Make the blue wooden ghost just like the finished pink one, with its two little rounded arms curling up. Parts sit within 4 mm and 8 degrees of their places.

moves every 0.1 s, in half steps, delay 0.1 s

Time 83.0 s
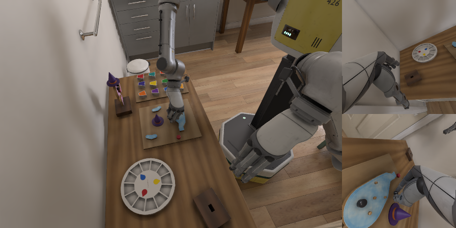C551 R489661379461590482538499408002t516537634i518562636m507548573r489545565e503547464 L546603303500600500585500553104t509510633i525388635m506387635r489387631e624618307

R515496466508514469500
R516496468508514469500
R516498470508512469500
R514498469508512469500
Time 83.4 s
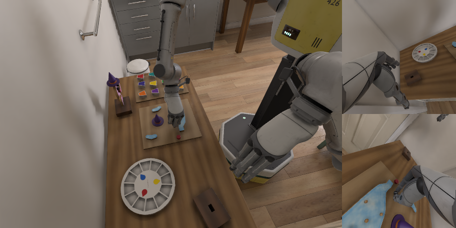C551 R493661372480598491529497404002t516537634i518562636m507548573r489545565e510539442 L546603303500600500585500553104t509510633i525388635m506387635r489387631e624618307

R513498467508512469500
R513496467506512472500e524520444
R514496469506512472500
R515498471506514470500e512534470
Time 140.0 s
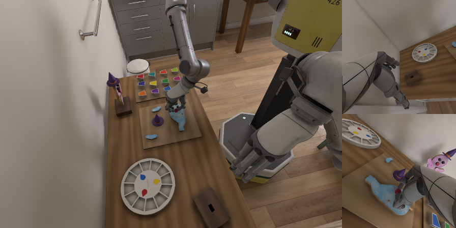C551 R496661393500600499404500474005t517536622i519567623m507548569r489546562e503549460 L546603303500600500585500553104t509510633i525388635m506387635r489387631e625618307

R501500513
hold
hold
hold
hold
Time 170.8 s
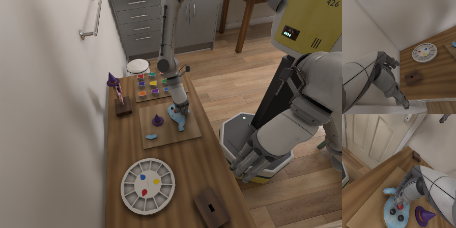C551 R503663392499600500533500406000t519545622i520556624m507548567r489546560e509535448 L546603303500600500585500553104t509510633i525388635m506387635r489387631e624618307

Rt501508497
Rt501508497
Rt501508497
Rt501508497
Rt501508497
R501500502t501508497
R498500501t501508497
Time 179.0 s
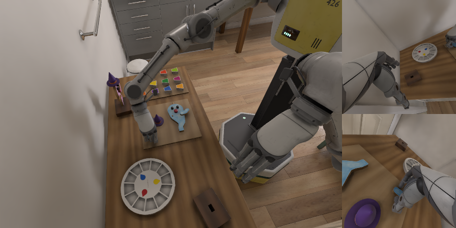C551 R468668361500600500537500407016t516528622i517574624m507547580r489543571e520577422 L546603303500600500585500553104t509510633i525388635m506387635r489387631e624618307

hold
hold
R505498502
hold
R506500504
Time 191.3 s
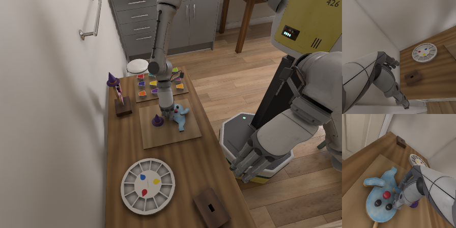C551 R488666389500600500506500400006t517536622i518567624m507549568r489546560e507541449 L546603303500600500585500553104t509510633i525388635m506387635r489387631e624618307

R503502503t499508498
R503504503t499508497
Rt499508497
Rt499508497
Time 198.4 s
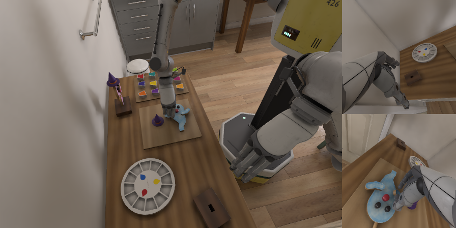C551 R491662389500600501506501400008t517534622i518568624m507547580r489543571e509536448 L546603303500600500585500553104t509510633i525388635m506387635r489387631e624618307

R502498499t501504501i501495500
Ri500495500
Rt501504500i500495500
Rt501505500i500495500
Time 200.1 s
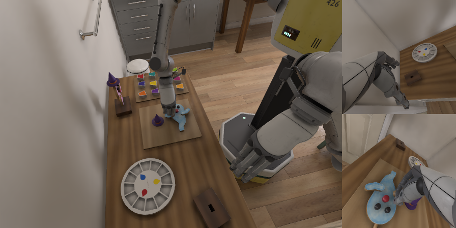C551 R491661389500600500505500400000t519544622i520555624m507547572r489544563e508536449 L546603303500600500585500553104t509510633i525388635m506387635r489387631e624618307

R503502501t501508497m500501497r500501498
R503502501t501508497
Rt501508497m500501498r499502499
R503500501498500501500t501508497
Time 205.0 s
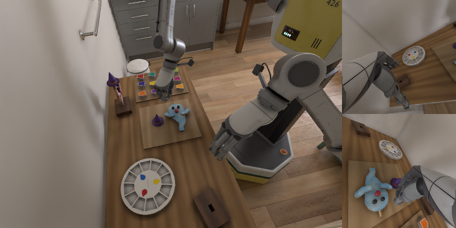C551 R485648401500600501443501418000t519545622i520556624m507549567r488547560e507527472 L536612321501600499588500547104t509510633i525388635m506387635r489387631e625612301

R491492527500522500500t501508497 L464532574503510501500
R488490526500522500500t501508497e498512533 L464534574501510502500
R485490529500522500500t501508497 L465534571500508500500e463512533
R481492539500518500500t501508497e500510539 L466534568500508500500
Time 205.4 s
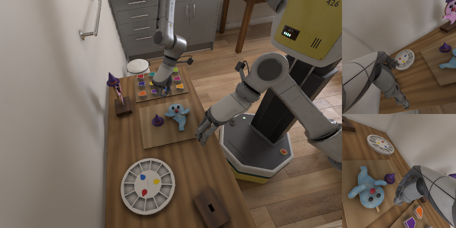C551 R483647407501600500430501429000t519545622i520556624m507549567r488547560e507529479 L528620337500600499591500541104t509510633i525388635m506387635r489387631e618612306

R477490547501512502500t501508497 L468532568501508502500
R475492552501510502500t501508497e504510550 L469534570501508502500
R475490552500510500500t501508497 L467530570501508502500
R474492555500512500500t501508497e507508547 L467530570501508502500
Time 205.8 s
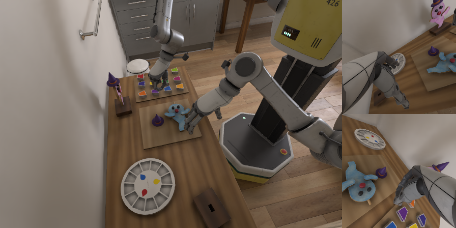C551 R477645417500600501424500436000t519545622i520556624m507549567r488547560e508530489 L520627351500600499593500535104t509510633i525388635m506387635r489387631e610615313

R471488554500512500500t501508497e509510552 L466532568501508502500
R472488556500512500500t501508497 L464532569501510502500
R472488556500512500500t501508497e513508544 L464532569500510500500
R474490555500512500500t501508497 L467532570500508500500
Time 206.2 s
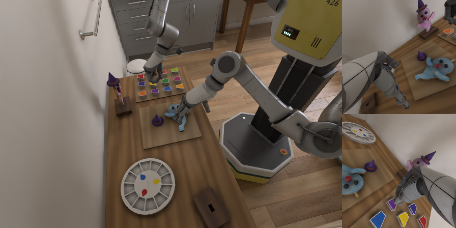C551 R471643429500600500418500442000t519545622i520556624m507549567r488547560e510531501 L512634366500600499596500529104t509510633i525388635m506387635r489387631e603617322

R474490555500510500500t501508497e512506538 L465530571501508502500
R471488554501510502500t501508497 L465530571501508502500
R471490554501512502500t501508497e512514538 L466534573501508502500
R475492546500510500500t501508497 L468534572501508502500e470498550
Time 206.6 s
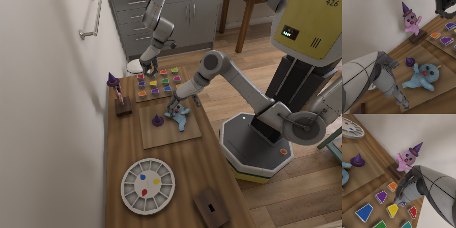C551 R464642440500600500414500449000t519545622i520556624m507549567r488547560e513532510 L504641381501600499597499524104t509510633i525388635m506387635r489387631e595618333

R479494540500508500500t501508497 L469530570501508502500
R485492527500506500500t501508497 L472526562503508501500
R492496518500504500500t501508497 L479524551503506501500
R498496507t501508497 L486516535501504504500
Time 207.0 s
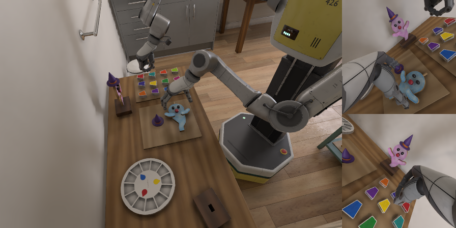C551 R459641448501600500411501454000t519545622i520556624m507549567r488547560e515533516 L497648396501600500598499518104t509510633i525388635m506387635r489387631e589618344

Rt501508497 L491510523
Rt501508497 L497504510501502502500
Rt501508497 L501500504
Rt501508497
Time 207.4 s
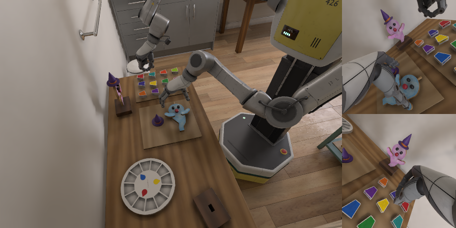C551 R459641449500600500411500454000t519545622i520556624m507549567r488547560e516533516 L495650400500600500599500516104t509510633i525388635m506387635r489387631e588618348

Rt501508497
Rt501508497
Rt501508497
Rt501508497 L504496499
R506498498t501508497 L506496498
Rt501508497
Rt501508497
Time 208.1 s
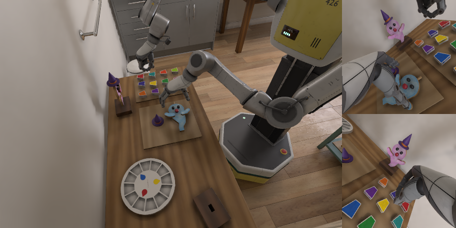C551 R459641448500600500411500454000t519545622i520556624m507549567r488547560e516533516 L495650400500600500599500516104t509510633i525388635m506387635r489387631e588618348

Rt501508497
Rt501508497
Rt501508497
Rt501508497 Lr500509501
Rt501508497 Lr499540495
Rt501508497 Li501500500r500565467
Rt501508497 Lr500553446
Rt501508497 Lr502524454
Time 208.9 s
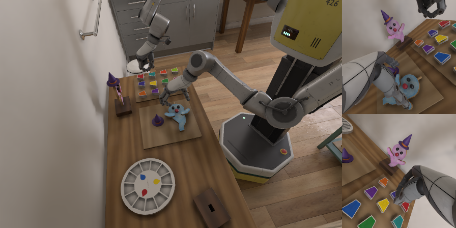C551 R459641448500600500411500454000t519545622i520556624m507549567r488547560e516533516 L495650400500600500599500516104t509510633i525388635m506387635r487433622e588618348

Rt501508497 Lr501504477
Rt501508497 Lr501501493
Rt501508497 Lr500499495
Rt501508497 Lt501495501i500504501m500503500
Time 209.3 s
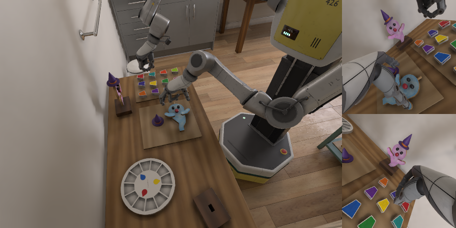C551 R459641448500600500411500454000t519545622i520556624m507549567r488547560e516533516 L495650400500600500599500516104t509510633i526388635m506387635r489457575e588618348

Rt501508497 L504504499t501493501i500506501m500505500
Rt501508497 L504510499i500505500m500505500
Rt501508497 L504516499500502500500i500503500m500505500
Rt501508497 L504522499t500492501i500503500m500505500r500500499
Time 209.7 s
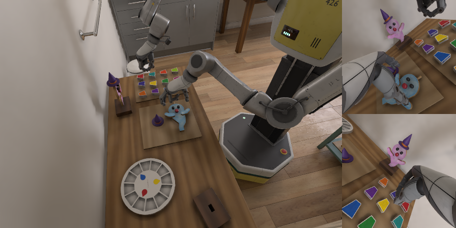C551 R459641448500600500411500454000t519545622i520556624m507549567r488547560e516533516 L496651400500600500599500516094t510503634i526394636m506392635r489456571e588619348

Rt501508497 L504526499500502500500t500501500i500501500m500501500r500501500
Rt501508497 L504526500500502500500t500496500i500502500m500503500
Rt501508497 L504522500t500503499i500499500m500499500
Rt501508497 L504518499500502500500
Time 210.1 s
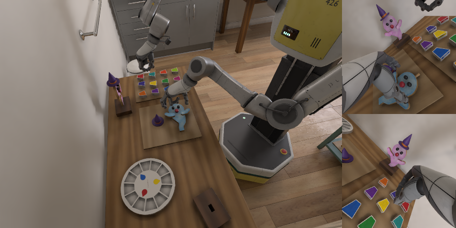C551 R459641448500600500411500454000t519545622i520556624m507549567r488547560e516533516 L496657400500600500599500515089t510501635i526396636m506396635r489457571e590621348

Rt501508497 L504512499
Rt501508497 L504506499r500499500e499496496
Rt501508497
Rt501508497
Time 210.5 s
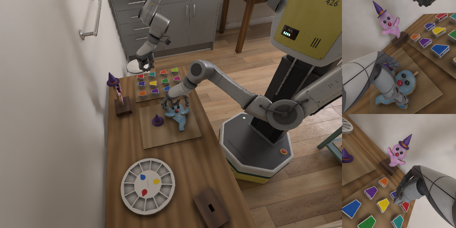C551 R459641448500600500411500454000t519545622i520556624m507549567r488547560e516533516 L496660400501600500599500514091t510502634i526395636m506395635r489457571e590621348

Rt501508497
Rt501508497
Rt501508497 L502500499
Rt501508497 L502502499
Rt501508497 L503504501501500502500
Rt501508497 L503508501
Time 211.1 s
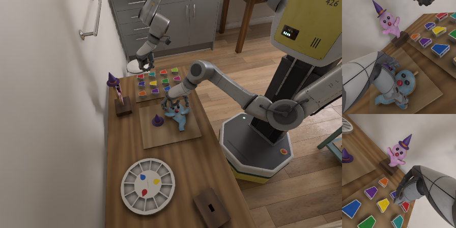C551 R459641448500600500411500454000t519545622i520556624m507549567r488547560e516533516 L496660400501600500599500514091t510502634i526395636m506395635r489456571e590621348

Rt501508497 L502512499
Rt501508497 L502514499499500503500
Rt501508497 L502514499
Rt501508497 L503512501
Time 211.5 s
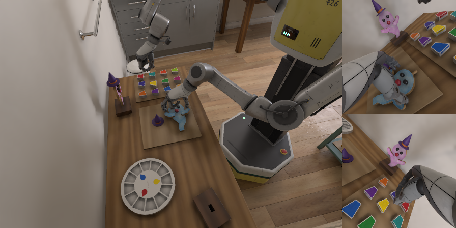C551 R459641448500600500411500454000t519545622i520556624m507549567r488547560e516533516 L496663400499600500599501514091t510502634i526395636m506395635r489456571e591622348

Rt501508497 L502508499
Rt501508497 L504506499
Rt501508497 L504504499
Rt501508497
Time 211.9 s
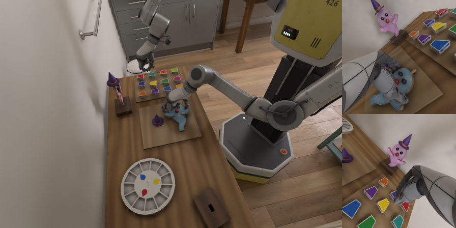C551 R459641448500600500411500454000t519545622i520556624m507549567r488547560e516533516 L496665400499600499599501514091t510502634i526395636m506395635r489456571e592623349

Rt501508497
Rt501508497
Rt501508497
Rt501508497
Rt501508497 L502500499
Rt501508497
Rt501508497 L504502500
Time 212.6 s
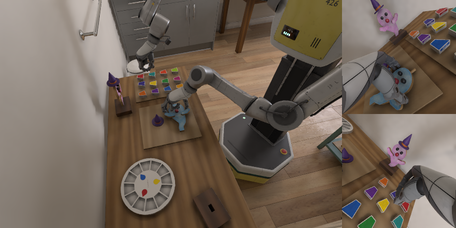C551 R459641448500600500411500454000t519545622i520556624m507549567r488547560e516533516 L496666400499600499599501514091t510502634i526395636m506395635r489456571e592624349

Rt501508497
Rt501508497 L504502499
Rt501508497 L502502499
Rt501508497
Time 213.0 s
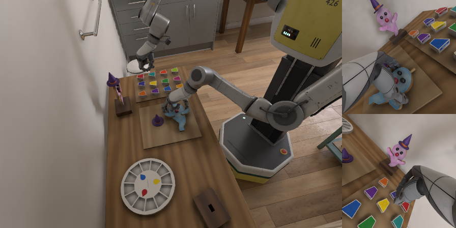C551 R459641448500600500411500454000t519545622i520556624m507549567r488547560e516533516 L496667400499600499599501514091t510502634i526395636m506395635r489456571e592624349

Rt501508497 L503504501
Rt501508497 L502498499m501500500
Rt501508497
Rt501508497
Rt501508497
Rt501508497
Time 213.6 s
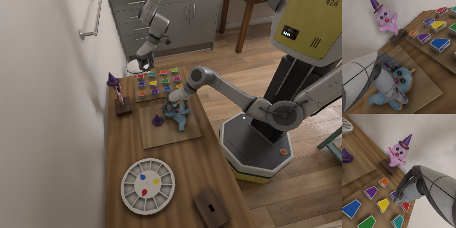C551 R459641448500600500411500454000t519545622i520556624m507549567r488547560e516533516 L496667400499600499599501514091t510503634i526395636m507395635r489456571e592624349

Rt501508497
Rt501508497 L504498500t501497500i500502499m500504500
Rt501508497 Lt501493500i500505499m500507500
Rt501508497 Lt502491500i500508500m500510500
Rt501508497 L502498499t502490500i500509500m500511500
Rt501508497 Lt502489500i500510500m500511500
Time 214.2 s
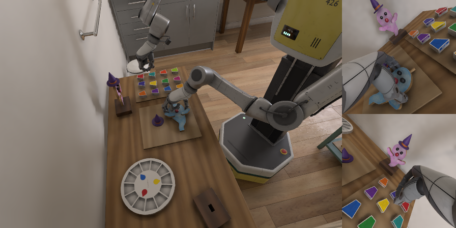C551 R459641448500600500411500454000t519545622i520556624m507549567r488547560e516533516 L496667400499600499599501514079t511497634i526401635m507402635r489456571e592624349

Rt501508497 Lt500499500i500501500m499500500
Rt501508497 Lt501488501i499504501m500504500r500500499
Rt501508497 L504500499t501476499i499509500m500509499r500500497
Rt501508497 Lt502467497i499514500m500515498r500500497
Rt501508497 L502500499t502468497r500500497
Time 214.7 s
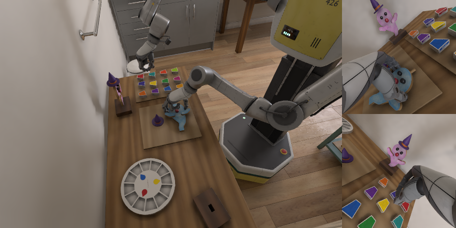C551 R459641448500600500411500454000t519545622i520556624m507549567r488547560e516533516 L496667400499600499599501514074t511495634i526405636m507404635r489456570e592624349

Rt501508497 Lt502468496i499515499m499516498r500500497
Rt501508497 Lt502468496r500500497
Rt501508497 Lt502468496r500499497
Rt501508497 Lt502468496r500499497
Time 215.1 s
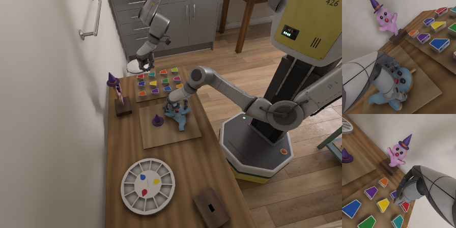C551 R459641448500600500411500454000t519545622i520556624m507549567r488547560e516533516 L496667400499600499599501514073t511494634i526406635m507405635r489456566e592624349

Rt501508497 L502498499t502468497r500499497
Rt501508497 Lt502468497r500499497
Rt501508497 Lt502468496
Rt501508497 Lt502468496m500515498r500499498
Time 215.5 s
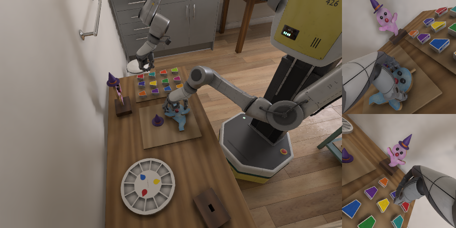C551 R459641448500600500411500454000t519545622i520556624m507549567r488547560e516533516 L496667400499600499599501514073t511494634i526406635m506405635r489455562e592624349

Rt501508497 Lt502468496
Rt501508497 Lt502468496
Rt501508497 Lt502468496
Rt501508497 Lt502468496
Rt501508497 L502496499t501468496
Rt501508497 L502494499t501468496
Rt501508497 L504490500t501468497
Rt501508497 L504486500t501468497
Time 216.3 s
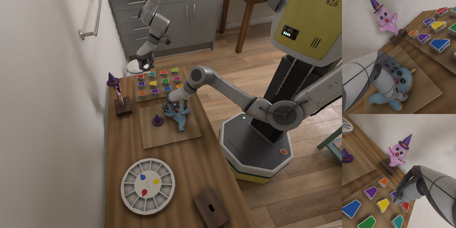C551 R459641448500600500411500454000t519545622i520556624m507549567r488547560e516533516 L496666400499600499599501514073t511494634i526406635m507404635r489454560e592624349

Rt501508497 L504484500t501468496
Rt501508497 L503482501t501468496i498515500
Rt501508497 L502480499t501468496
Rt501508497 L502480499t501469496
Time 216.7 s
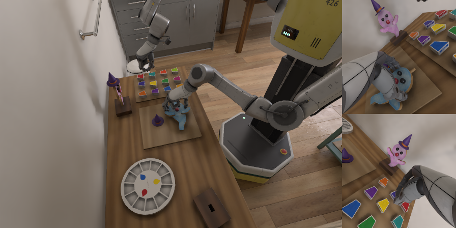C551 R459641448500600500411500454000t519545622i520556624m507549567r488547560e516533516 L496664400499600499599501514073t511494634i526406635m507404635r489454560e592623349

Rt501508497 L501480497t501469496
Rt501508497 L502480499t501469496m500516498
Rt501508497 L502484499t501469496
Rt501508497 L503490501t501469496
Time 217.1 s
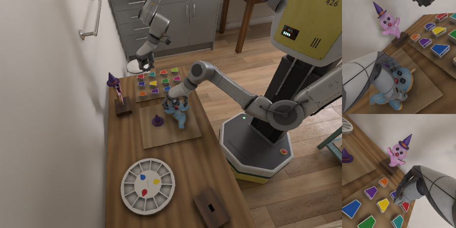C551 R459641448500600500411500454000t519545622i520556624m507549567r488547560e516533516 L496660400499600499599501514073t511493634i526405636m507404635r489454560e591622348

Rt501508497 Lt501469496i498516499
Rt501508497 Lt501469496
Rt501508497 Lt501469496
Rt501508497 Lt501469496
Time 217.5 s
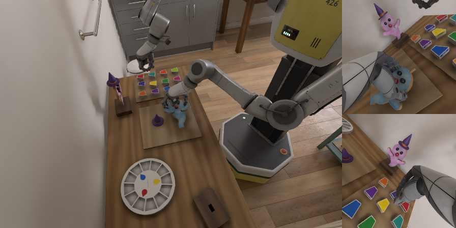C551 R459641448500600500411500454000t519545622i520556624m507549567r488547560e516533516 L496659400499600499599501514073t511494634i526405636m507404635r489454560e591622349

Rt501508497 L503494497501500502500t501469496
Rt501508497 L505486492501498504500t501469496
Rt501508497 L506474483502496506500t501469496
Rt501508497 L510462475505492509500t501468496
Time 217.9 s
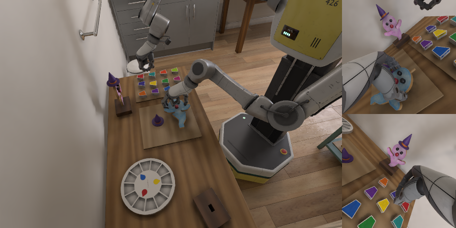C551 R459641448500600500411500454000t519545622i520556624m507549567r488547560e516533516 L496658399497600500599503515073t511494634i526406636m507404635r489454560e591622348

Rt501508497 L511454468506488511500t501468496
Rt501508497 L514452463508486514500t501469496e518504469
Rt501508497 L515456456508484516500t501469496
Rt501508497 L516464453509482518500t500468496
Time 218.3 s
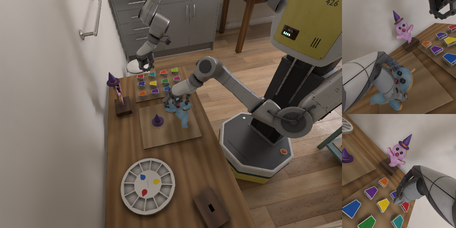C551 R459641448500600500411500454000t519545622i520556624m507549567r488547560e516533516 L498648392488599505597511524073t511494634i526406635m507404635r489454560e595623342

Rt501508497 L517472455510482520500t500468496
Rt501508497 L516476453510482520500t500468496
Rt501508497 L515478454508482521500t500469496
Rt501508497 L515478454508482521500t500468496
